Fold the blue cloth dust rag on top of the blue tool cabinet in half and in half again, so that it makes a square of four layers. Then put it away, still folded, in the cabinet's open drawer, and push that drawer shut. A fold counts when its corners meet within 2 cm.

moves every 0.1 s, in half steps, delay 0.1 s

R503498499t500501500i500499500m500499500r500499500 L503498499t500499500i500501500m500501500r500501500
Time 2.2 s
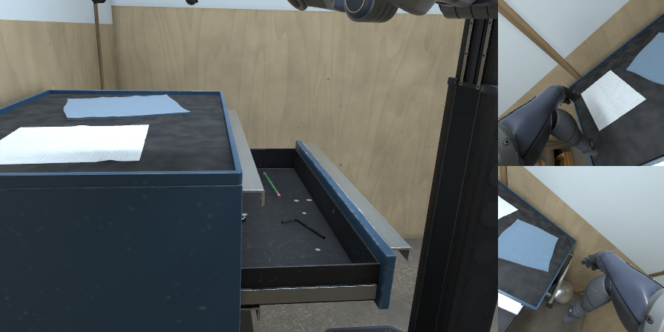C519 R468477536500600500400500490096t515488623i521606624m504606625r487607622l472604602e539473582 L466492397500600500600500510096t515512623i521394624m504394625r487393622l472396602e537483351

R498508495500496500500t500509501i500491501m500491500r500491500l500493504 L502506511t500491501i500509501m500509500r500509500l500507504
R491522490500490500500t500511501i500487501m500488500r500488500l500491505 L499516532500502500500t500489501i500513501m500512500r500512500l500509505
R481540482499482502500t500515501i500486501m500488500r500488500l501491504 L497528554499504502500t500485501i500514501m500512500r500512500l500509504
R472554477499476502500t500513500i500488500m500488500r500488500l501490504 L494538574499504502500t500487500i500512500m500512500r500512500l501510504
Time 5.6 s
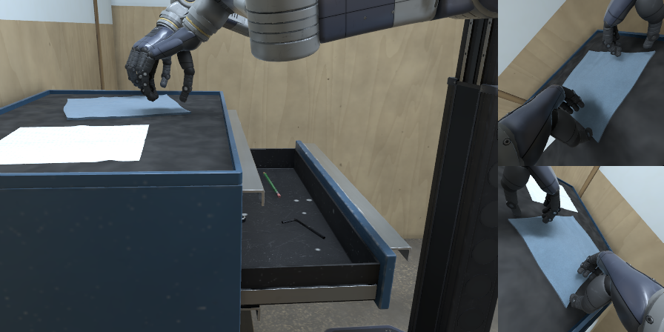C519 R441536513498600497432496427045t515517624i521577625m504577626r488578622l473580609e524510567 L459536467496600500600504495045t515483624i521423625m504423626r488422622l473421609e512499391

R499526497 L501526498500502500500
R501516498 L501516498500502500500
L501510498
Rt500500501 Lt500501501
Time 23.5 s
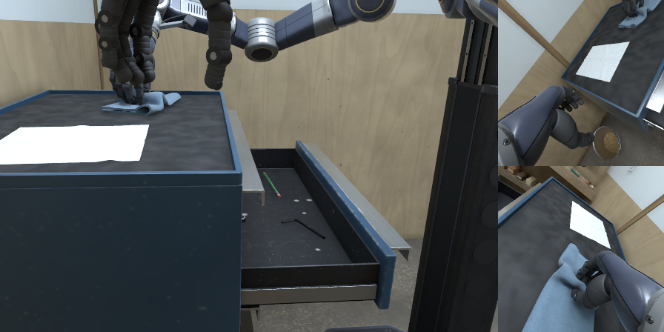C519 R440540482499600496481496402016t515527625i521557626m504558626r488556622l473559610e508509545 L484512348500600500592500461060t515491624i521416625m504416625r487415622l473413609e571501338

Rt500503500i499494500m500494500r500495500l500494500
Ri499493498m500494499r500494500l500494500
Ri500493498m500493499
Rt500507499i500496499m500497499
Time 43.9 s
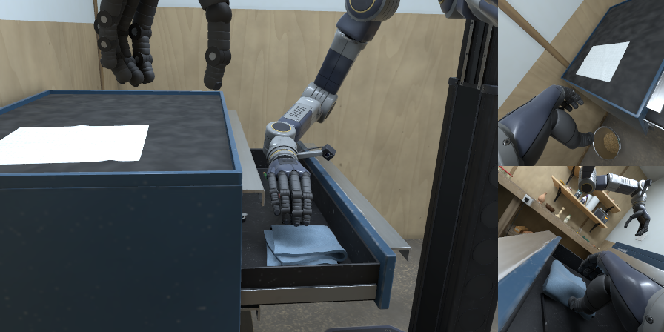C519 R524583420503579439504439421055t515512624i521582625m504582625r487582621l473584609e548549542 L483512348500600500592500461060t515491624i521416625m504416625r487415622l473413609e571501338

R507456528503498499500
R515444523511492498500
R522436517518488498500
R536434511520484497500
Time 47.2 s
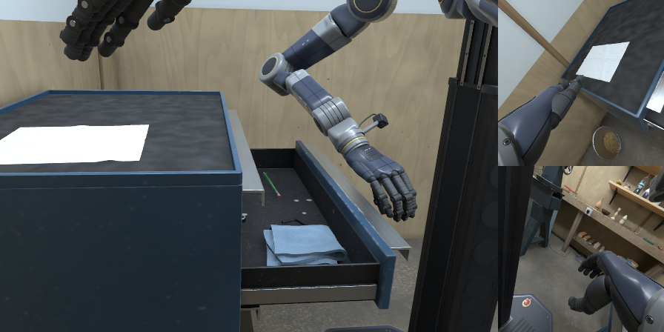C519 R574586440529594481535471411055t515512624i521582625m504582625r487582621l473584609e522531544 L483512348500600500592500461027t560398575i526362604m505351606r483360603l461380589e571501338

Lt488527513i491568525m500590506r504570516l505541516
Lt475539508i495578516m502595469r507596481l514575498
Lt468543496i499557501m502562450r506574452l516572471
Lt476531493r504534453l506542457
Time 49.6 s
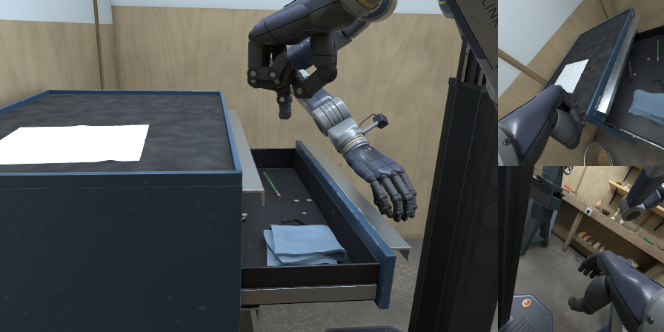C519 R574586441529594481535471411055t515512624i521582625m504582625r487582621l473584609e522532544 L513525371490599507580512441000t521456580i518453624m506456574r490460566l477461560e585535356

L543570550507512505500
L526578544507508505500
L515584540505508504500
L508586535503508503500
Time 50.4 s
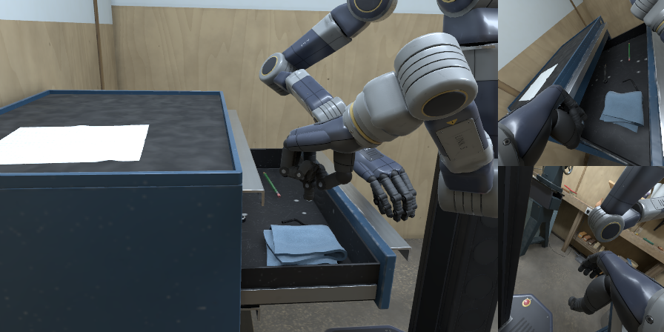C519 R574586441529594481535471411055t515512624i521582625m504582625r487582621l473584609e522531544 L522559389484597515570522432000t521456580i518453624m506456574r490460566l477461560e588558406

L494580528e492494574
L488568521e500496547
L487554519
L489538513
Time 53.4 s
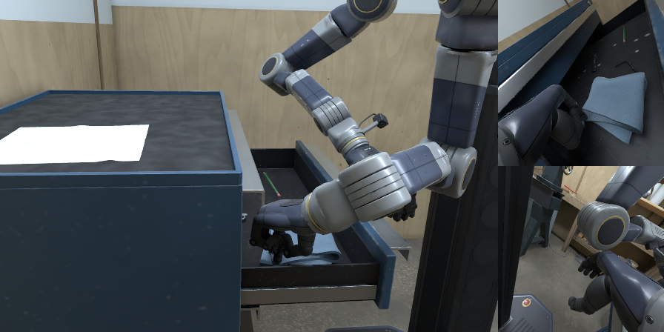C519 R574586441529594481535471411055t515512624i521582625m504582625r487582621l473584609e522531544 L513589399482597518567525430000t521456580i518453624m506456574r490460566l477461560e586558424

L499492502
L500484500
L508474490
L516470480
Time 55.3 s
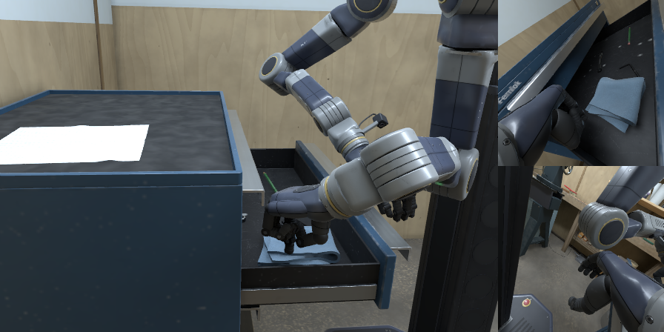C519 R574586441529594481535471411055t515512624i521582625m504582625r487582621l473584609e522531544 L517581393483597515573523436000t521456580i518453624m506456574r490460566l477461560e586558422

L514500514495466492500e517484564
L514500514495466492500
L514500514495466492500
L514500514495466492500
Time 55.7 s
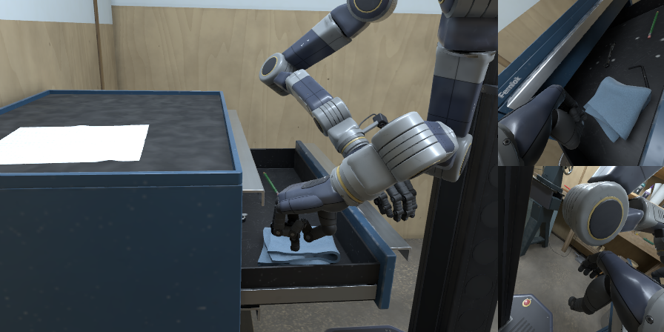C519 R574586441529594481535471411055t515512624i521582625m504582625r487582621l473584609e522531544 L520582396487599507590515459000t521456580i518453624m506456574r490460566l477461560e590553439

L513498511496468492500
L511498510496472494500
L510500508496478494500
L506500507497484497500
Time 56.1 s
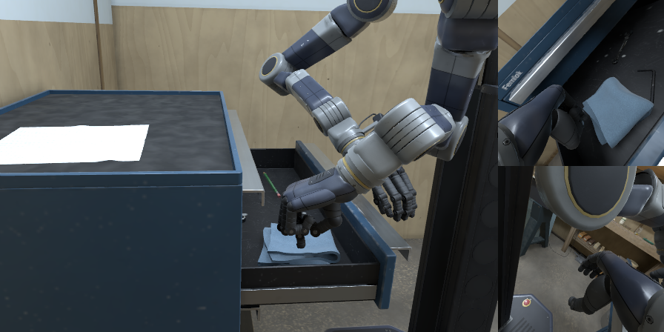C519 R574586441529594481535471411055t515512624i521582625m504582625r487582621l473584609e522531544 L523582398491600502597509479000t521456580i518453624m506456574r490460566l477461560e593547450

L503498503
L502498501500498500500
hold
hold
hold
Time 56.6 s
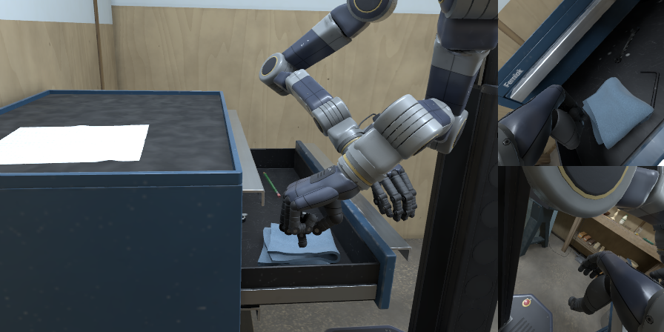C519 R574586441529594481535471411055t515512624i521582625m504582625r487582621l473584609e522531544 L523582399492600501598508483000t521456580i518453624m506456574r490460566l477461560e594545452

L502500501
L502502501
hold
L502500501
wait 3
Lt500500508i499490503m500500504r500500501
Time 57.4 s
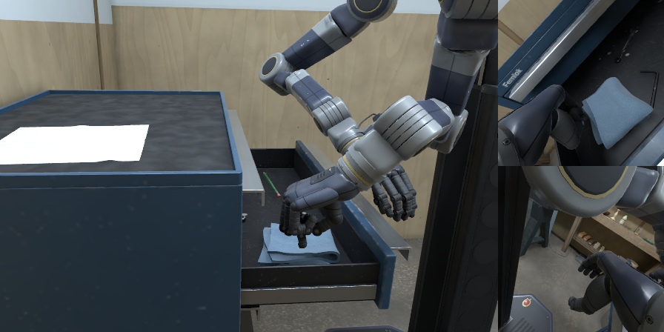C519 R574586441529594481535471411055t515512624i521582625m504582625r487582621l473584609e522531544 L523582399492600501598508482000t521456580i518453624m506456574r490460566l477461560e594545452

Lt498508529i498477505m499499520r500502513l501502505
Lt496532543i499455503m498472544r498489539l501500526
Lt495550535i502456499m498446545r497453554l497475546
Lt496549515i502465496m499447529r497435541l493440539
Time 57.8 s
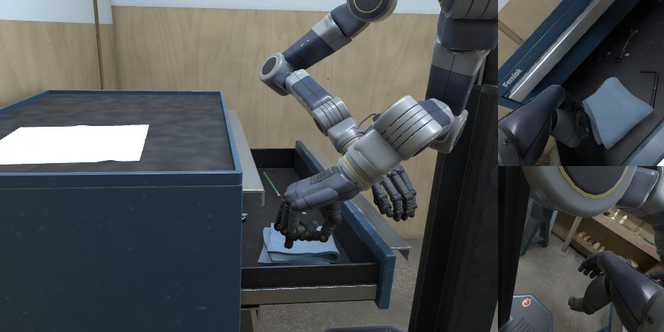C519 R574586441529594481535471411055t515512624i521582625m504582625r487582621l473584609e522531544 L523582399492600502598508482022t518471617i516422629m505446608r490459593l479464576e594545452

Lt498529500i504480495m500465508r499450517l492440518
Lt500513497i503488497m500482500r501477500l498461498
Lr500489498l500485493
Lt500502500r500492499l501493496
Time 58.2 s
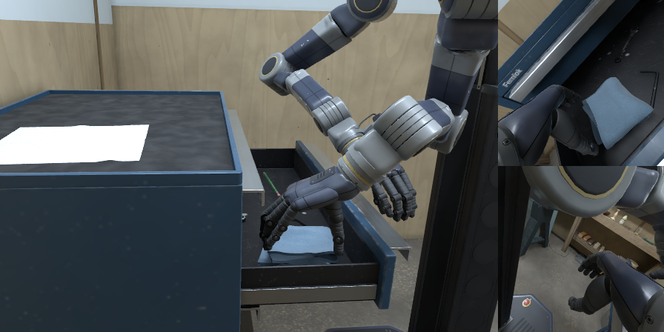C519 R574586441529594481535471411055t515512624i521582625m504582625r487582621l473584609e522531544 L523582399492600502598508482096t515511623i520397625m504397625r488400622l471403606e594545452

Ll500494497
hold
Lt500491501i500504501m500505500r500504500l500505503
Lt500488501i500512501m500512500r500512500l501509504
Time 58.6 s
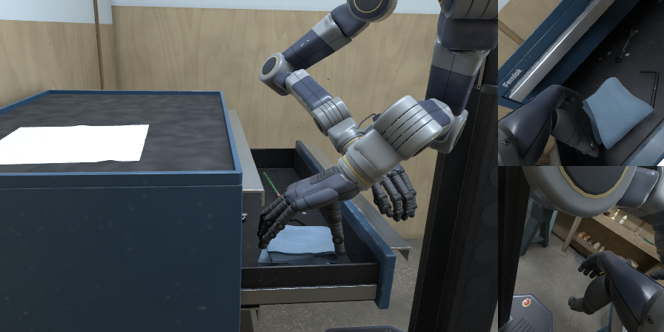C519 R574586441529594481535471411055t515512624i521582625m504582625r487582621l473584609e522531544 L523582399492600501598508482096t515512623i521395624m504394625r487393622l472397603e594545452

L500502500t500485501i500512501m500512500
L500504500t500487500m500512500r500511500l500507503
L500504500t500494500i501508499m500512500r500511500l500507502
L500504500t500494500i500508499m500505500r500510500
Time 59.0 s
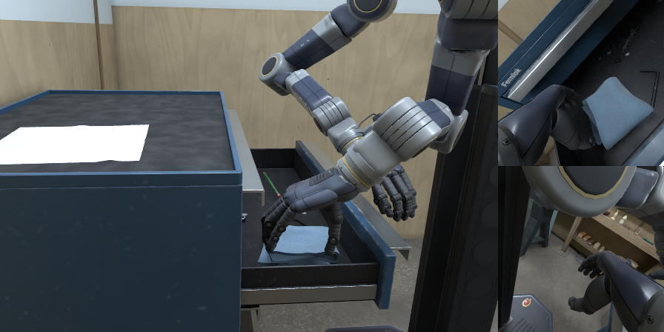C519 R574586441529594481535471411055t515512624i521582625m504582625r487582621l473584609e522531544 L523583399492600502598508482072t515495624i521408626m504408625r487407622l472408608e594545452

L500504500i500503500m500505500r500504500
L500504500m500501500r500502500l500501500
L501504498t500494500i500501500m500503500
L501504498t500499500m500501500
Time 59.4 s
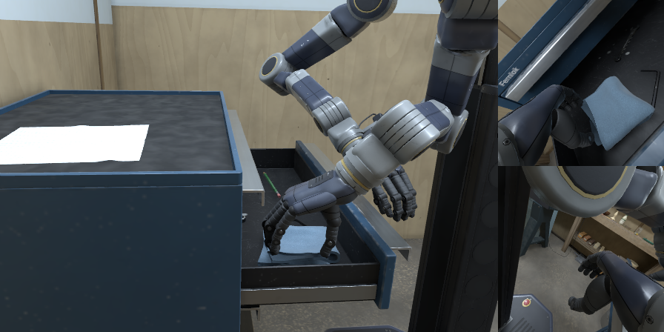C519 R574586441529594481535471411055t515512624i521582625m504582625r487582621l473584609e522531544 L522584399492600502598508482063t515491624i521412626m504414625r487414622l473413609e594545452

L500504500t500497500i500502500m500501500
L500502500t500502500i500501500
hold
hold
L501508496501492503500
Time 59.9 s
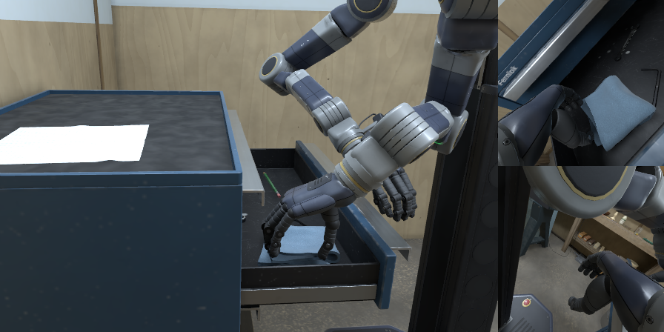C519 R574586441529594481535471411055t515512624i521582625m504582625r487582621l473584609e522531544 L522584399492600502598508482059t515489624i521415625m504415625r487415622l473413609e594545452

L502514494500486504500
L503518497500488504500e494486521
L503520499e493492512
L503518499
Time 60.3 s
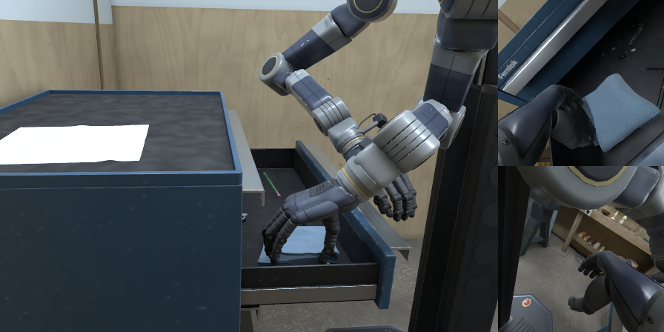C519 R574586441529594481535471411055t515512624i521582625m504582625r487582621l473584609e522531544 L522587398489599501599511489060t515490624i521415625m504415625r487415622l473413609e593543455

L503512499
L502506501
hold
Lt499501500
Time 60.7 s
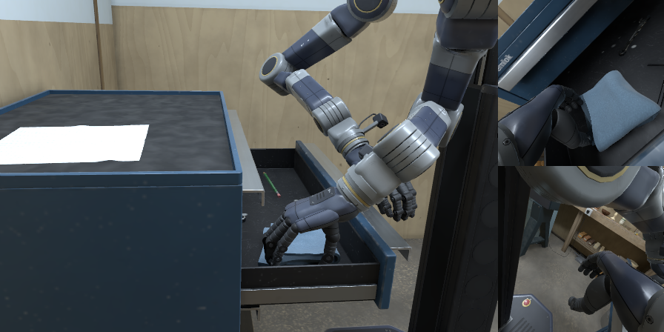C519 R574586441529594481535471411055t515512624i521582625m504582625r487582621l473584609e522531544 L522590398489599501599511490060t515490624i521415625m504415625r487415622l473413609e593543456

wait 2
Lt499510500i500492500m500492500r500492500l500495499
L501502498501502498500t500514500i500490500m500490500r500491500l500493498
Lt500516499
L502502501498500499500t500512499l500497499
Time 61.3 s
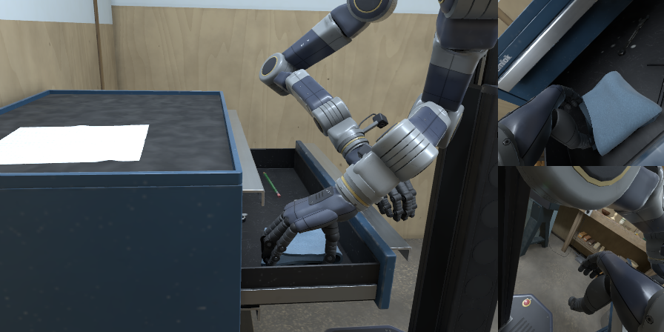C519 R574586441529594481535471411055t515512624i521582625m504582625r487582621l473584609e522531544 L522590398490600502599510489079t515501625i521406625m504407625r487406622l473407608e593544455

Lt500508499r500499500
L502502501500500500500t500504499l500499500
L503500499t500496501i500502500m500501500r500505500l500503501
L503500499501500498500t501488502i500504501m500502500
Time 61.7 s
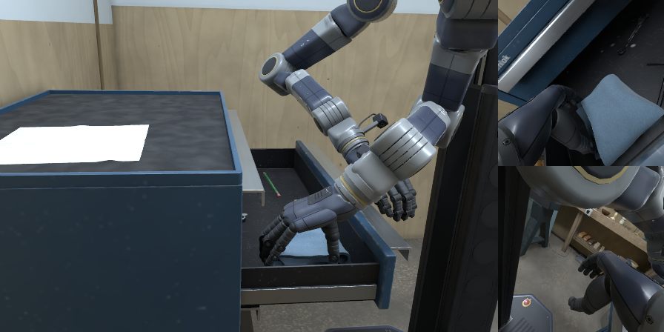C519 R574586441529594481535471411055t515512624i521582625m504582625r487582621l473584609e522531544 L522590398491600501599509489087t514507624i521406625m504406625r487406622l472406607e593543455

Lt501496501i500501500m500501500r500501500l500501500
Lt500493501i500502500m500501500r500502500l500501501
Lt500491501i500503500m500502500
Li500504500r500503500l500502501
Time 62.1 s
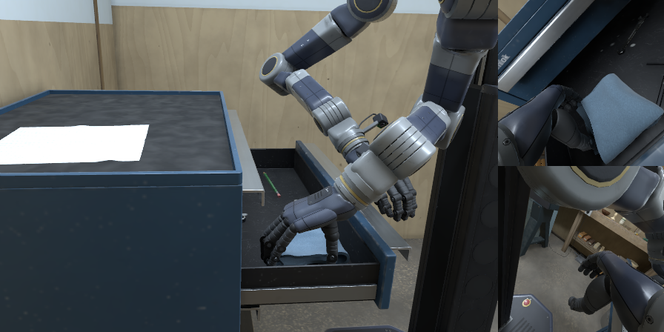C519 R574586441529594481535471411055t515512624i521582625m504582625r487582621l473584609e522531544 L522590398492600501599508489078t515501625i521409626m504407625r487410622l472408608e593544455

Lt500493500m500502500r500502500l500502501
Lt500498500i500501500r500502500l500502501
Lt500500499m500501500r500503500l500503500
Lt500502499m500502500r500503500l500503500
L502494501
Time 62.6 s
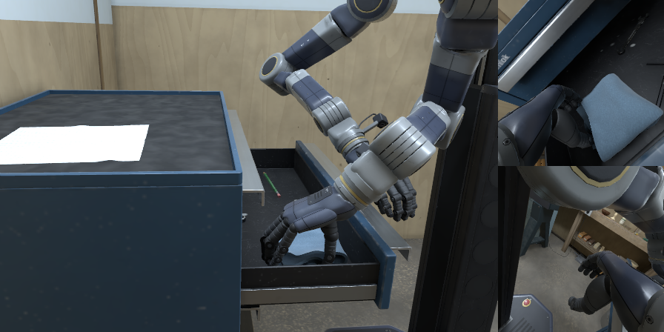C519 R574586441529594481535471411055t515512624i521582625m504582625r487582621l473584609e522531544 L522590398492600501599508489070t515495625i521412626m504409625r487413622l472412609e593544455

L503484499i500501500m500502500r500502500l500501500
L502472494m500502500r500503500l500502500
L502462490
L503462486t500499500i500501500
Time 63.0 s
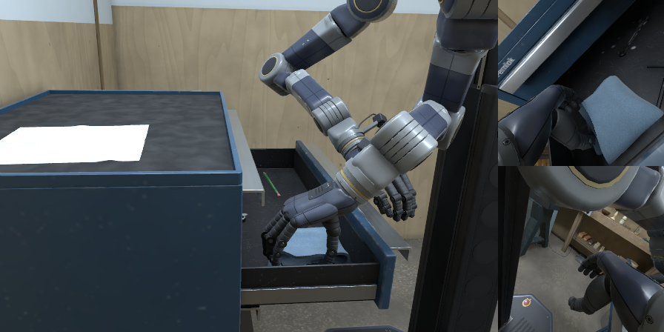C519 R574586441529594481535471411055t515512624i521582625m504582625r487582621l473584609e522531544 L522585397492600501599508489070t515496624i521412626m504412625r488417622l472415609e593545453

L503468486t500504500i500493500m500494500r500488500l500491498e488510485
L502480490
hold
L502500501m500498500
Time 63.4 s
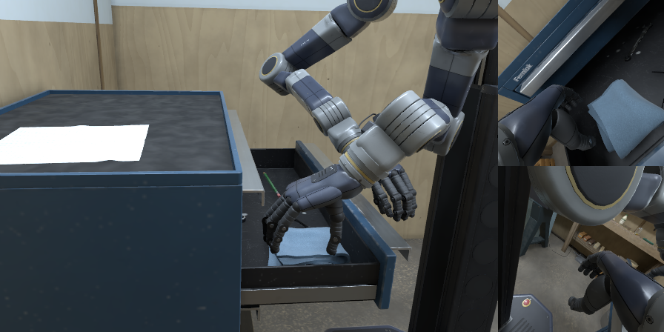C519 R574586441529594481535471411055t515512624i521582625m504582625r487582621l473584609e522531544 L522580395492600501599508489077t515499624i521407626m504408625r487408622l472408608e592546451

Rt500502500i500498500m500499500r500498500l500499500 L502498501t500498500m500502500r500501500l500504501
Rt500510500i500490500m500490500r500490500l500491500 L505486491500506500500t500489500i500509500m500510500r500510500l500511502
Rt500512500i500488500m500488500r500488500l500489500 L509468482500514500500t500488500i500511500m500512500r500511500
Rt500503500i500496500m500496500r500495500l500495500 L514448469499522497500t500488500i500510500m500512500r500511500l500507501
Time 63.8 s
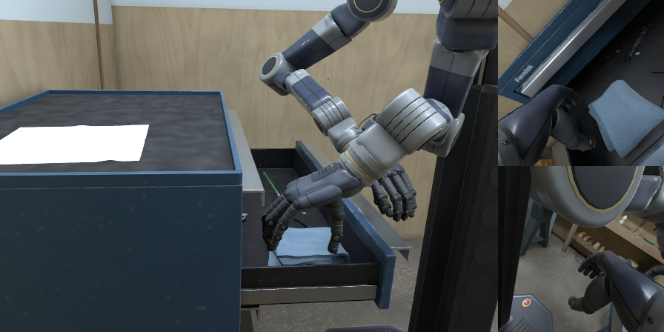C519 R574586441529594481535471411050t515514624i521579625m504580625r487580621l473582609e522531544 L523579394492600501599508488074t515497624i521407626m504409625r487408622l472411608e591547450

Rt500505500i500498500m499500500r500496500l500496500 L517432459500530496500t500491500i500510500m500505500l500505500
R499484502t500502500i500498500m500497500r500498500l500497500 L514422456500532496500t500497500i500504500m500505500r500505500
R498460506i500496500 L512418457500528496500t500498500i500504500r500505500
R495436509t500501500i500499500m500499500 L502414460500518496500t500499500m500502500
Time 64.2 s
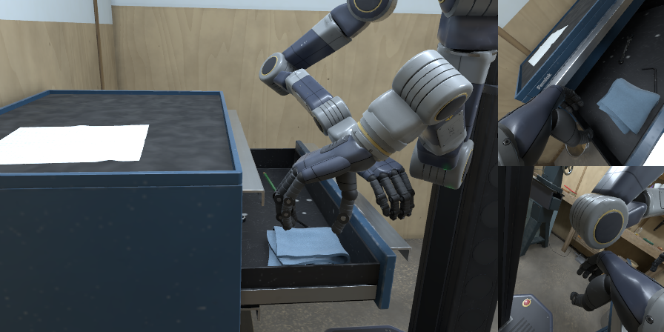C519 R574584441529594481535471411036t515522624i521572625m504574625r487571621l473573609e522531544 L525565386494600501595506468050t515485624i521420626m504420625r488419622l472420609e587557426

R492420510t500508499i500496500m500499500 L492412463499510497500t500501500m500501500r500501500e491492335
R475420505497504501500t500503500i500498500 L489412466499506497500t500498500i500502500m500501500r500501500e506470327
R451432499495512502500t501509498i500495499m500496499 L491412467500504496500t501493499i500504499m500503499e507448332
R431454491492520505500t500497500i500501500m500499500 L481410465500504496500t500497500i500502500m500501500e499428342
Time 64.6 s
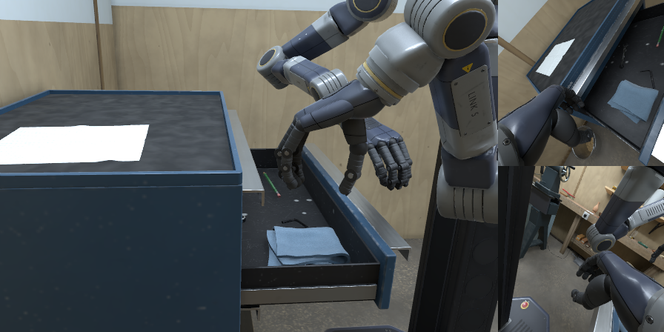C519 R570569442528594479534470411027t515527624i521568625m504570625r487570621l473572609e520526548 L524546378497600500591503459048t515485624i521422626m504423625r488422622l472421609e585556390

R416476486489524507500 L471412464t500501500e498410354
R408490483489526507500 L457422461501500498500t500503500e500402374
R409494481489526507500t500498501 L442436460500498500500t500502500e497400399
R408498479488526508500 L428450458499496502500e489406421
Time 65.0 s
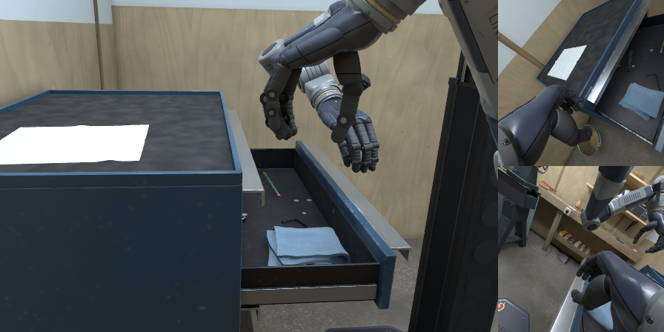C519 R553562439520593469520465409029t515525624i521569625m504569625r487570621l473572609e522523554 L518528370500600500590500457044t515483624i521424626m504424625r488423622l472421609e585537358

R410502479488528508500 L422460458499496502500e469424446
R421522477490526509500 L420464456499496502500e449440464
R438548471493520508500 L419466455499496502500e441448476
R460566470495516507500 L423470454499496502500e444452484
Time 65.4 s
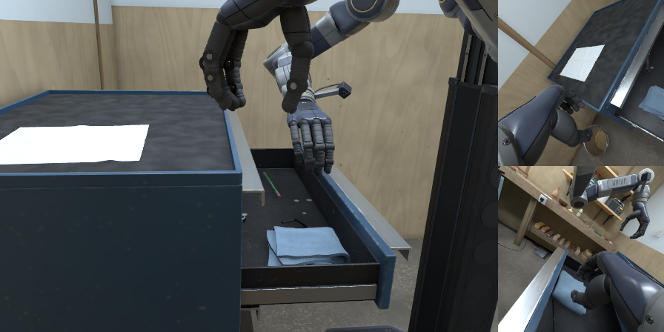C519 R533564433508591459504458409029t515525624i521569625m504569625r487570621l473572609e526526555 L502518360501600500591499459045t515483624i521424626m504424625r488423622l472421609e579519345

R477572475498512506500 L431474455e451458488
R488562481500510506500 L446480463
R495548485 L461484473
R498528493499504502500 L478490483
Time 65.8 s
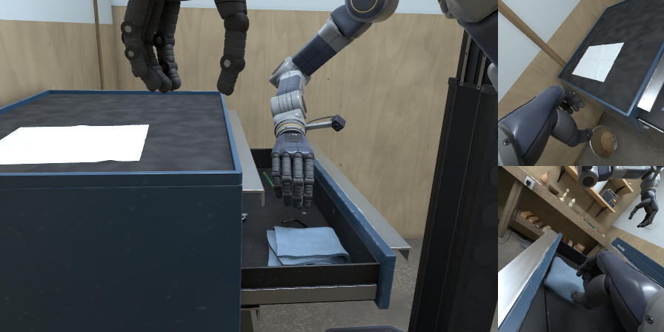C519 R525578427500590457497457410029t515525624i521569625m504569625r487570621l473572609e530536550 L486513350501600501592499461045t515483624i521424626m504424625r488423622l472421609e568510342

R501510498
hold
hold
L501498503
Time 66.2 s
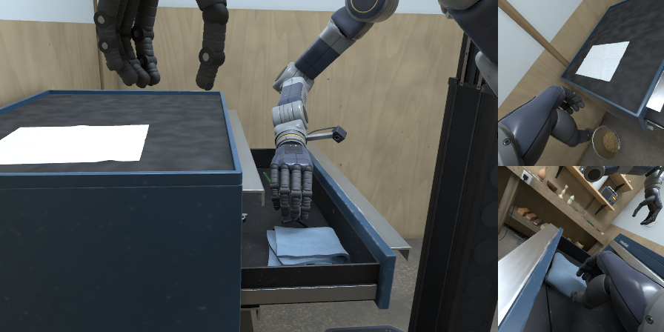C519 R525582426498590456496456410029t515525624i521569625m504569625r487570621l473572609e532538548 L483512348500600500592500461045t515483624i521424626m504424625r488423622l472421609e566508342

hold
R501502503502500501500
R500512500508498501500
R500520496515496499500
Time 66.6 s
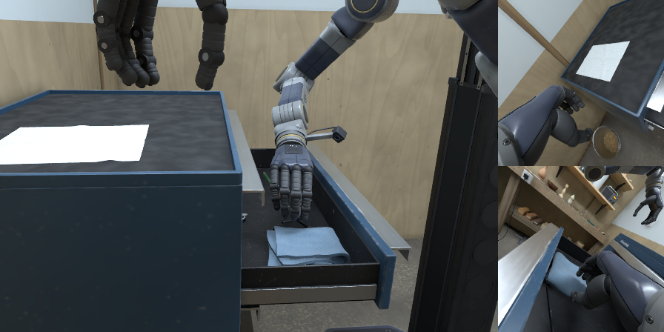C519 R524583426498591459497459409029t515525624i521569625m504569625r487570621l473572609e532538547 L483512348500600500592500461045t515483624i521424626m504424625r488423622l472421609e565508342

R500526494520496499500
R500526494517498500500
R501524496511498500500
R503518499506498500500
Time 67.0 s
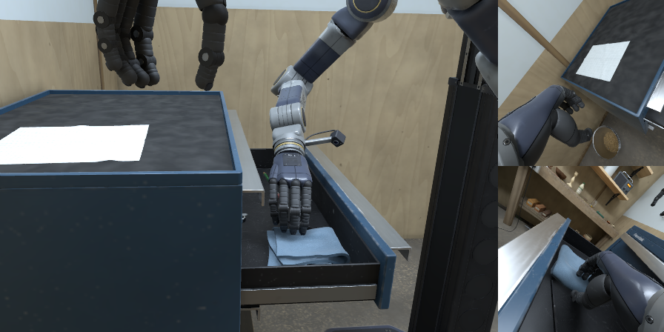C519 R524588425500595470498470405029t515525624i521569625m504569625r487570621l473572609e530540543 L483512348500600500592500461045t515483624i521424626m504424625r488423622l472421609e565508342

R500508500
hold
Ri500501500
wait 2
R501502503497500501500t500505500i500496500m500496500r500495500l500495500
R501502503495500502500
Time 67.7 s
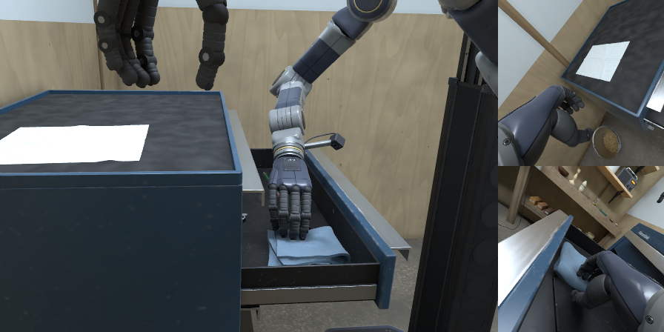C519 R524590424500596471499471404030t515525624i521569625m504569625r487570621l473572609e530540541 L483512348500600500592500461045t515483624i521424626m504424625r488423622l472421609e565508342

R503502503491500501500t500505500i500496500m500496500r500495500l500495500
R503502503487500500500t500505500i500495500m500495500r500495500l500495500
R503502503487500500500i500495500r500495500l500494500
R502502505487500500500t500504500i500495500m500495500r500495500l500494500
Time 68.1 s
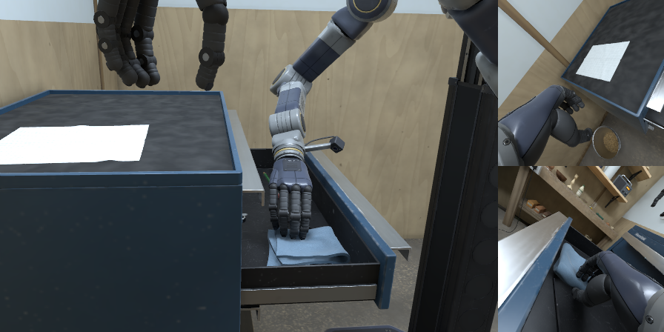C519 R524590424499594465499465406020t515530625i521565625m504565625r487565622l472566609e529539543 L483512348500600500592500461045t515483624i521424626m504424625r488423622l472421609e565508342

R502502505489500500500t499505500i500494500m500495500r500495500l500494500
R501502503491500501500i500494500m500495500r500495500l500494500
R501502503491500501500t500505500i500493500m500494500r500495500l500494500
R500502504492500499500t500506499i500492499m500494499r500494500l500494500
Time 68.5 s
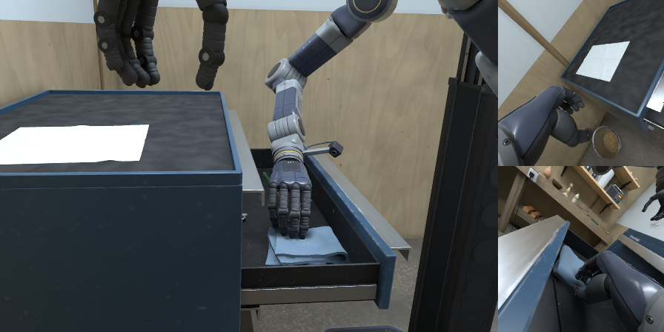C519 R524590424499590457499457410010t515535625i521560626m504560626r487559622l472558610e525534544 L483512348500600500592500461045t515483624i521424626m504424625r488423622l472421609e565508342

Ri500491499m500493499r500494500l500494500
Ri500494499m500493499r500494500l500494500
Rt500502499i500496498m500493499r501493499
Rt500507498i499492498m500497498l501499499
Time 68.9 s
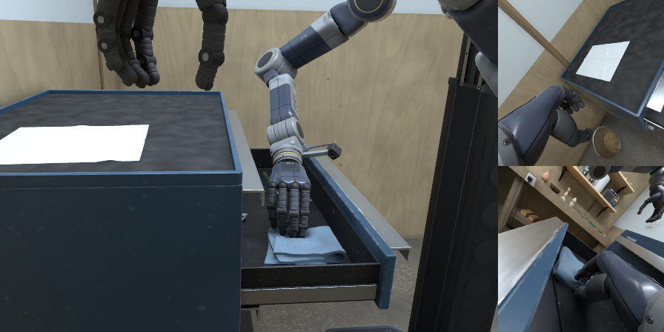C519 R524590425499589454499454411006t515535625i522557627m504557627r487553622l472551610e519528543 L483512348500600500592500461045t515483624i521424626m504424625r488423622l472421609e565508342

Rt501514496i499489497m500496497
Rt502520493i499486495m501494496
Rt502521492i499486494
R504502501
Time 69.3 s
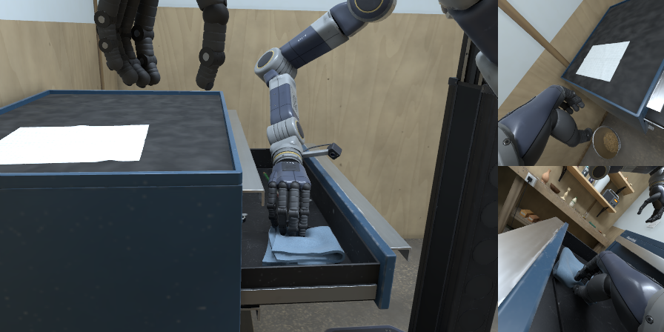C519 R524590425499589454499454411005t515536625i521555627m504556626r488549622l473549609e519528543 L483512348500600500592500461045t515483624i521424626m504424625r488423622l472421609e565508342

R505490493504500501500i498486495
R506474485506498500500
R505454476509496499500
R503442469513494500500
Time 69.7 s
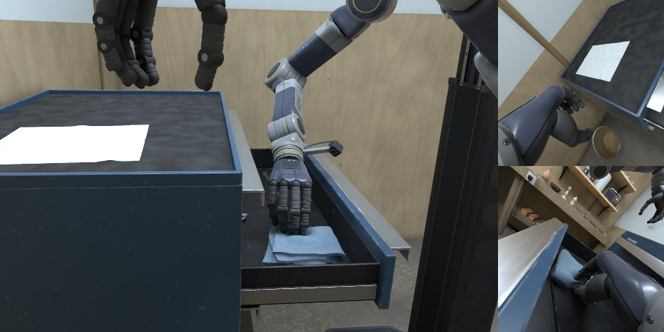C519 R524588423499590456500456410004t515537625i521555627m504556626r488548622l473550609e527536544 L483512348500600500592500461045t515483624i521424626m504424625r488423622l472421609e565508342

R502442465515496501500
R504442461515496501500
R505444457515494501500
R506448455515492501500
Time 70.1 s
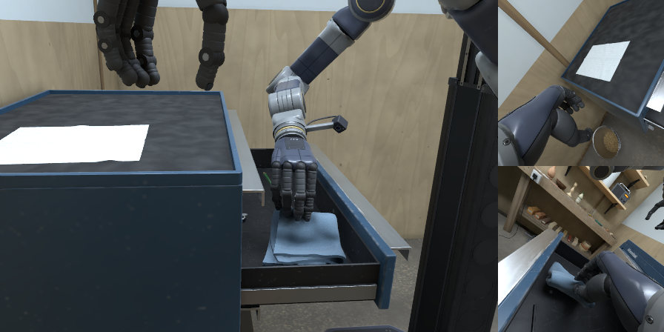C519 R525576415501594466503466406004t515536625i521555627m504556626r488548621l473550609e526539535 L483512348500600500592500461045t515483624i521424626m504424625r488423622l472421609e565508342

R505450453515492501500
R505450451515492501500
R507456453515494501500
R506460460512494502500
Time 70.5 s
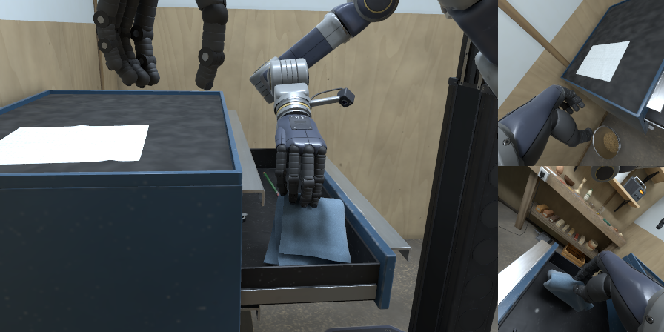C519 R526565405502597477509477403004t516536625i521555627m505555625r488548621l473550609e514531519 L483512348500600500592500461045t515483624i521424626m504424625r488423622l472421609e565508342

R505468470508496501500
R503476480506496500500t501520493e483468464
R502488490
hold
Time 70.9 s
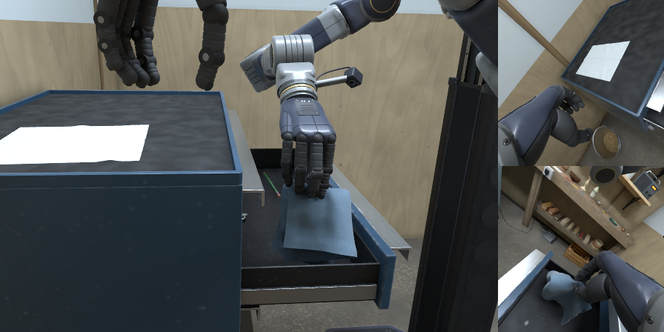C519 R526558398502599485513485402004t516536625i521555627m505555625r488548621l473550609e509523507 L483512348500600500592500461045t515483624i521424626m504424625r488423622l472421609e565508342

hold
R503498503
hold
hold
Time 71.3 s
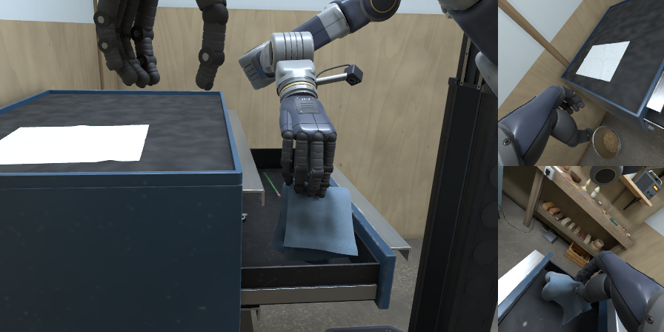C519 R526558397502599485513485402003t516536625i521555627m505555625r488548621l473550609e509522506 L483512348500600500592500461045t515483624i521424626m504424625r488423622l472421609e565508342

hold
hold
hold
hold
